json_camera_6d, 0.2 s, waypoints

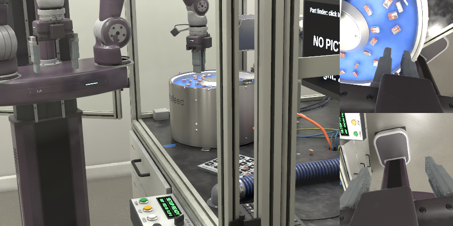R -302 -125 1508, 3 96 27, -88 16 -46, 94. L 104 -158 2022, 4 96 26, -51 24 -83, 19. Base. Camera 673, -4 -96 -27
{"right": {"position": [-0.302, -0.125, 1.508], "rotation": [0.482, 0.219, -0.849, -0.876, 0.158, -0.456], "gripper": 0.094}, "left": {"position": [0.104, -0.158, 2.022], "rotation": [0.860, 0.100, -0.501, -0.509, 0.243, -0.826], "gripper": 0.019}, "base": [0.000, 0.000, 0.000]}

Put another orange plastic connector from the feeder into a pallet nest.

{"right": {"position": [-0.302, -0.125, 1.508], "rotation": [0.482, 0.218, -0.849, -0.876, 0.159, -0.456], "gripper": 0.094}, "left": {"position": [0.067, -0.154, 2.091], "rotation": [0.854, 0.114, -0.508, -0.520, 0.247, -0.818], "gripper": 0.019}, "base": [0.000, 0.000, -0.001]}
